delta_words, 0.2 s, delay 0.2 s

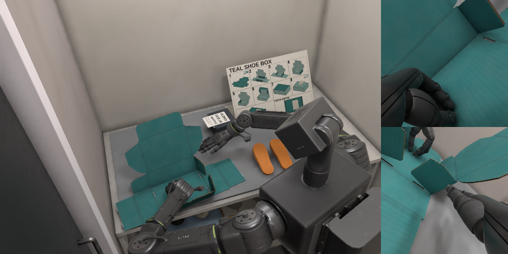R 24 1155 1104, -18 98 -3, -96 -18 -20, 26, tips 47 87 63, 23 122 80, 3 129 86, -15 122 82, -33 103 72. L -152 1174 887, -2 100 5, 40 6 -91, 4, tips 12 -31 105, 18 -48 106, 3 -48 106, -10 -48 103, -23 -50 92. Base. Camera 1203, -6 67 74, 100 9 0

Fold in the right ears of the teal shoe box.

R right 43 up 17 near 9 cw 4 tipright 4 close 1i500500500m500500500r500500500l500500499 L left 1 down 7 tipaway 0 close 1t501499499i500500500m500499500r500500500l500500500 B500500500
